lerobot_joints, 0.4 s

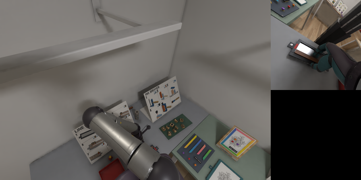R joints -25 88 -34 105 52 48 129, 272 -88 29, -2 -2 -100, -99 -11 2, 29, tips 15 23 125, 24 68 126, 6 67 126, -10 41 61, -22 40 55. Torso joints 888. Base. Camera 17 118 979, 65 -32 -69, -44 -90 0
{"j1.pos": -25.3, "j2.pos": 88.0, "j3.pos": -34.5, "j4.pos": 105.0, "j5.pos": 52.5, "j6.pos": 48.2, "j7.pos": 128.8, "grip.pos": 30, "thumb_x.pos": 15.1, "thumb_y.pos": 23.5, "thumb_z.pos": 124.6, "index_x.pos": 24.2, "index_y.pos": 67.9, "index_z.pos": 125.7, "middle_x.pos": 6.0, "middle_y.pos": 67.4, "middle_z.pos": 125.6, "ring_x.pos": -9.9, "ring_y.pos": 41.1, "ring_z.pos": 61.0, "little_x.pos": -21.8, "little_y.pos": 39.6, "little_z.pos": 55.0, "t1.pos": 888.4, "forward.pos": 0.0, "left.pos": 0.0, "turn_left.pos": 0.0}

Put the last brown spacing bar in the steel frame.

{"j1.pos": -25.5, "j2.pos": 87.5, "j3.pos": -34.9, "j4.pos": 105.1, "j5.pos": 52.1, "j6.pos": 48.8, "j7.pos": 129.0, "grip.pos": 27, "thumb_x.pos": 15.1, "thumb_y.pos": 27.1, "thumb_z.pos": 124.7, "index_x.pos": 24.1, "index_y.pos": 67.2, "index_z.pos": 125.7, "middle_x.pos": 6.0, "middle_y.pos": 68.1, "middle_z.pos": 125.6, "ring_x.pos": -9.9, "ring_y.pos": 41.4, "ring_z.pos": 65.2, "little_x.pos": -21.6, "little_y.pos": 39.4, "little_z.pos": 57.8, "t1.pos": 888.5, "forward.pos": -0.2, "left.pos": -0.1, "turn_left.pos": 0.0}
